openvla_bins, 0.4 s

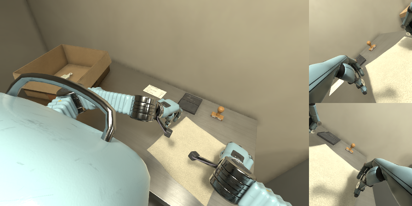R 247 213 533, -8 73 68, 70 -45 56, 37, tips 16 62 127, 25 116 127, 6 116 127, -11 118 122, -27 120 106. L 66 81 632, -10 73 68, -65 47 -60, 38, tips 16 -61 127, 25 -116 127, 7 -116 127, -11 -117 123, -28 -120 106. Camera 1462, 9 -73 -68

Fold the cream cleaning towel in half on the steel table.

127 144 141 128 128 128 88 128 128 128 128 128 128 128 128 128 128 128 128 128 128 128 143 157 142 127 136 136 90 128 128 128 128 128 128 128 128 128 128 128 128 128 128 128
